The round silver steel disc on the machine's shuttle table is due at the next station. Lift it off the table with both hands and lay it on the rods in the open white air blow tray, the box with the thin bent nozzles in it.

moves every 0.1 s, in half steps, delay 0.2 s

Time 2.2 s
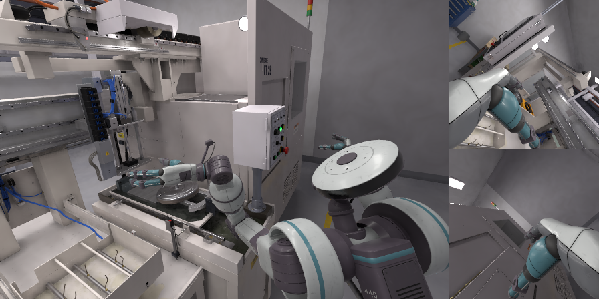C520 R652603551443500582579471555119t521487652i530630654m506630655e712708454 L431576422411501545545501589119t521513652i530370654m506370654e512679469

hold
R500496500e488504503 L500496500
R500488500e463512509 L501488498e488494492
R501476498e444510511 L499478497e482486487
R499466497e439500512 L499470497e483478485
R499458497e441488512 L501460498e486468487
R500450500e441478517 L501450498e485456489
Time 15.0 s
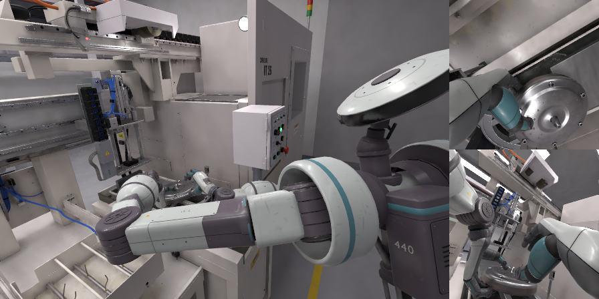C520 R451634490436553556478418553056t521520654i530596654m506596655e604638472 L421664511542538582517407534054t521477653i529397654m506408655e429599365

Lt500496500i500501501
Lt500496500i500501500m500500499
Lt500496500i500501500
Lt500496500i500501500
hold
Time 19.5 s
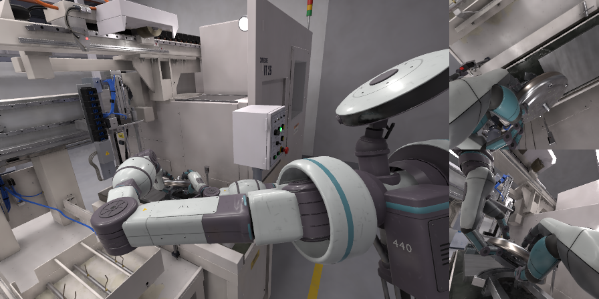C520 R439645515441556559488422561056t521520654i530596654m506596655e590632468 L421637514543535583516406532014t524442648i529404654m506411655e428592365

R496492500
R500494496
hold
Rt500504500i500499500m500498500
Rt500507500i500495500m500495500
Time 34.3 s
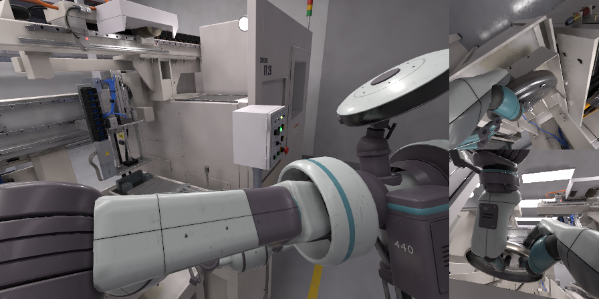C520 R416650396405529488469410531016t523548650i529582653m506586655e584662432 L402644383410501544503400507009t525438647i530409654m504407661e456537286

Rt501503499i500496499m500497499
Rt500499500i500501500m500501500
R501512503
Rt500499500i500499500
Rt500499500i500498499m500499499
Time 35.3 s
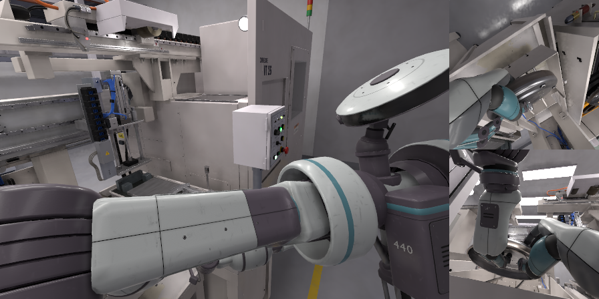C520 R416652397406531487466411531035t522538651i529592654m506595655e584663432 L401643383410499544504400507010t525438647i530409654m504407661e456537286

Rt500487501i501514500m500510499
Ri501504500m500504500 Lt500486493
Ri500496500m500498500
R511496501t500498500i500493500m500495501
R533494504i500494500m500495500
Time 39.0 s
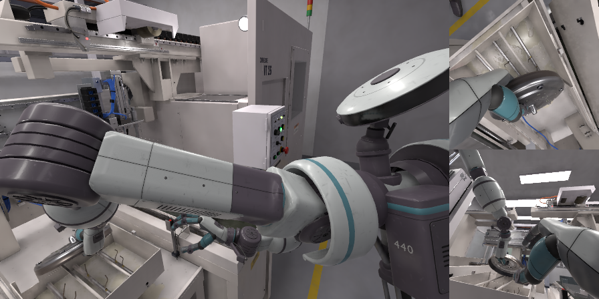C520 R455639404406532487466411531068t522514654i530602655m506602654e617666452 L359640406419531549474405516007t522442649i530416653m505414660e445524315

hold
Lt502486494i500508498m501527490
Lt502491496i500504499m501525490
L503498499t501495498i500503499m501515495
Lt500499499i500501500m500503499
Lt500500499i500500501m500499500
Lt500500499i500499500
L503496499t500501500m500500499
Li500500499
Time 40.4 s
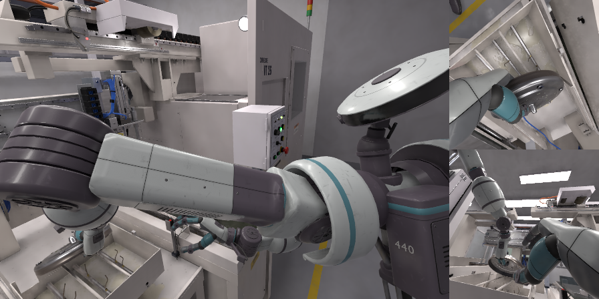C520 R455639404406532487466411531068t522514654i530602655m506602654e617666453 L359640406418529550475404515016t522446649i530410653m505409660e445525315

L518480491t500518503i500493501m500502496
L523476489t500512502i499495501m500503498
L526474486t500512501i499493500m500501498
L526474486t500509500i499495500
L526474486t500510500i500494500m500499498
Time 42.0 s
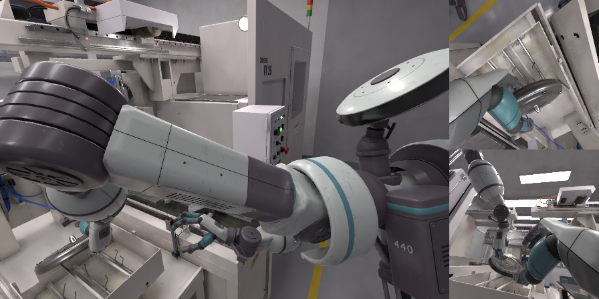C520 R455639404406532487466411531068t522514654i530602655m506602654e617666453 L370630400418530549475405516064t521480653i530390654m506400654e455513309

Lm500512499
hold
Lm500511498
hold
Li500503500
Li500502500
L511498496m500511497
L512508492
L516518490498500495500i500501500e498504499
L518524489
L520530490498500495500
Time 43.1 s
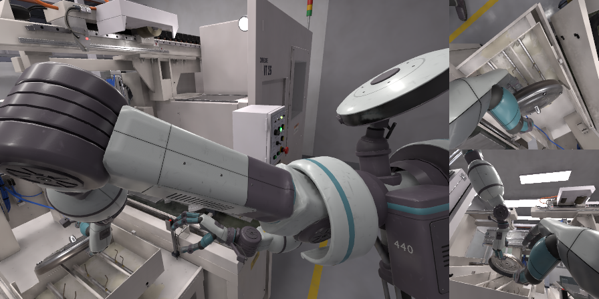C520 R455639404406532487466411531068t522514654i530602655m506602654e617666453 L371631399418530549475405516061t521480653i530393655m506404654e455514308

L519532491498500495500
L519536491498500495500i500501500
L519536493498500495500i501500500m500509498
L518536495499500493500
L516538494497500492500e489516506
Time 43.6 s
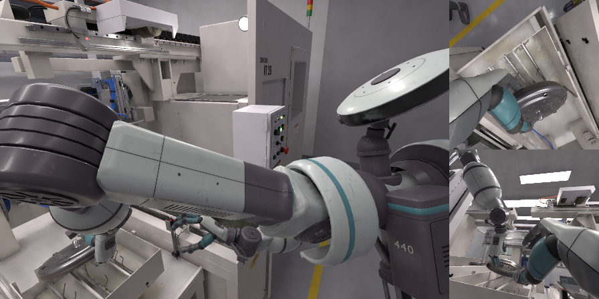C520 R455639404406532487466411531068t522514654i530602655m506602654e617666453 L375640397419533549472406517061t521480653i530392655m506404654e452519307

L514538493e489516506
L513538495498500495500i499501500e488518508
L511538496498500495500e487518509
L510538498498500495500e486518511
L507536499498500495500e485516513
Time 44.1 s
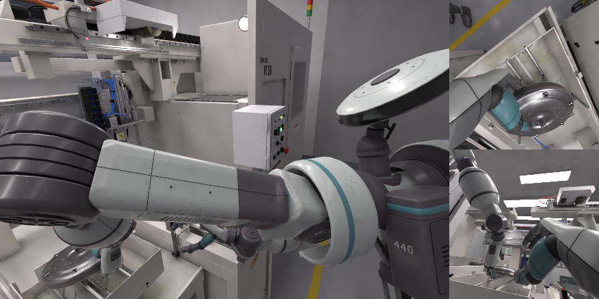C520 R455639404406532487466411531068t522514654i530602655m506602654e617666453 L378651396420536548469407519062t521480653i531391654m506404654e448526307

R503498499 L504532500496500494500e487514514
L504524500i500502501m500509499
L504518500498500495500
L503508499i500503501m501508499
L503504499i500501500m501505499
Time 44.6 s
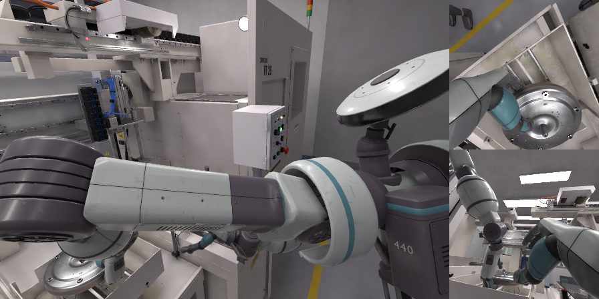C520 R455639404406532487466411531068t522514654i530602655m506602654e617666453 L378663396421539548467408521062t521480653i530390655m505405654e444534309

Lm500502499
Li500500499m500501499
Li500501499m500499500
L503500499499500497500t500503501i500499500m500495501
L504500497494500489500t500503500i500499500m500493501e500486513
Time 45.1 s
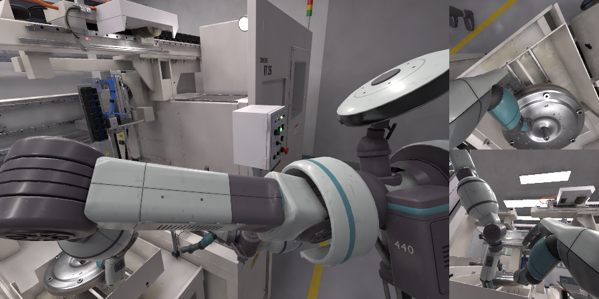C520 R456639404406532487466411531068t522514654i530602655m506602654e617666453 L379665396422541547465409521058t521480653i530393655m506410653e443534310

L504500495488500479500i500501500m500493501
L504498497483500475500t500504500i500498500m500492500e497474536
L502498501480500471500t500505500i500497500m500493500
L501498503481500469500m500494500
L499500502482502467500t500506500i500495500m500493500
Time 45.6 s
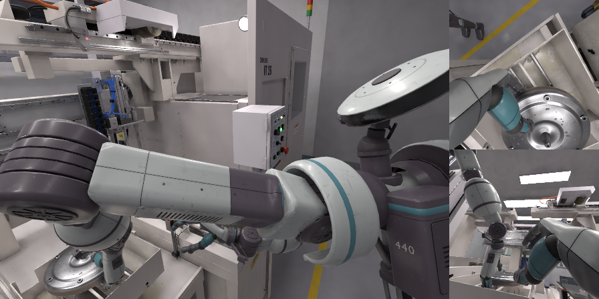C520 R456639404406532487466411531068t522514654i530602655m506602654e617666452 L380665394428554543454416528066t521483653i530393655m506400655e443529316

L499494502482502467500m500496500
L497488501484500473500t500506500i500495500m500496500
L499478502487500481500i500498500
L503462499492500489500i500500499
L506446496497500496500i500502500
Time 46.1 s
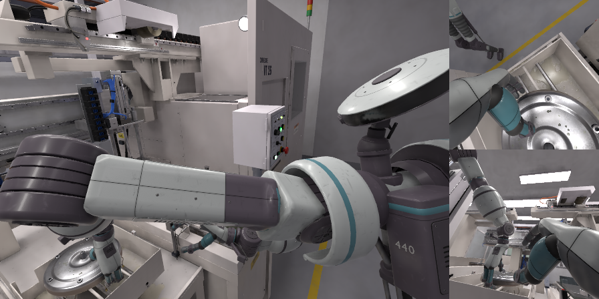C520 R456639404406532487466411531068t522514654i530602655m506602654e617666452 L381664394447578533433438540082t521491653i530386655m506391654e440535317

L510436493503500504500i500502500
L517426488507500510500i500502500
L528418482508500515500i500503500
L540412475511500518500i500503500
L550414468514500522500e583412450
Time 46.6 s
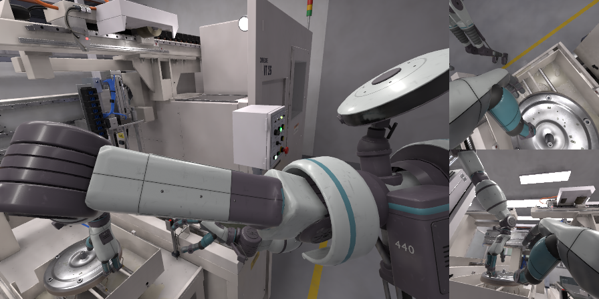C520 R456639404406532487466411531068t522514654i530602655m506602654e617666452 L382652394449580531432440541085t521494653i530387654m506390654e445527313

L557422463514500522500e592414450
L562432461514500522500e593422451
L561444464513500519500e585448440
L553460467512500517500e568488426
L535476477508500511500e545514433
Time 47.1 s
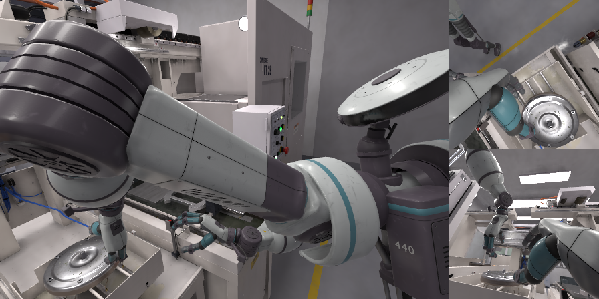C520 R456639404406531487466411531068t522514654i530602655m506602654e617666453 L396627385433562540447422532083t521494653i530390654m506390654e467504300

L514490489e519512465
L501500498500500500500e502504490
hold
hold
hold
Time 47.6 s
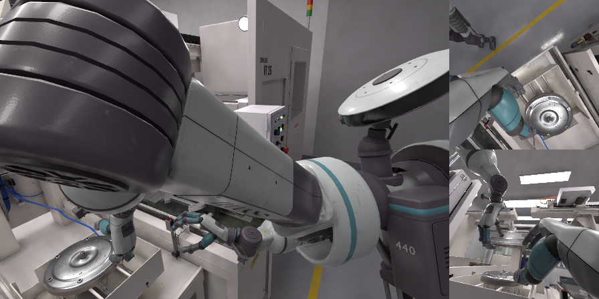C520 R456639404406532487466411531068t522514654i530602655m506602654e617666453 L404620380428553544454415527083t521494653i530390654m506390654e478504288

hold
hold
hold
hold
hold
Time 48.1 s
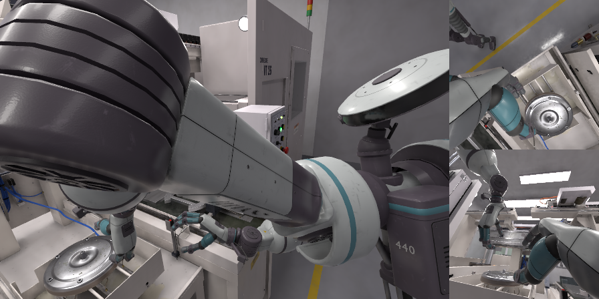C520 R456639404406532487466411531068t522514654i530602655m506602654e617666453 L404620380428553544454415527083t521494653i530390654m506390654e477504288

hold
hold
hold
hold
hold
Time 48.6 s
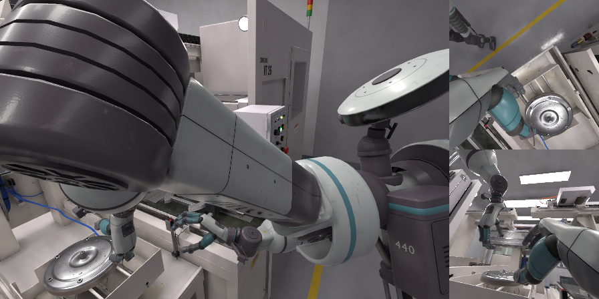C520 R456639404406532487466411531068t522514654i530602655m506602654e617666453 L404620380428553544454415527083t521494653i530390654m506390654e477504288

hold
L500500500
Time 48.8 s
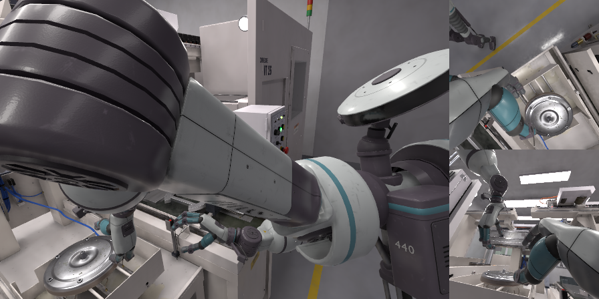C520 R456639404406532487466411531068t522514654i530602655m506602654e617666453 L404620380428553544454415527083t521494653i530390654m506390654e477504288

done
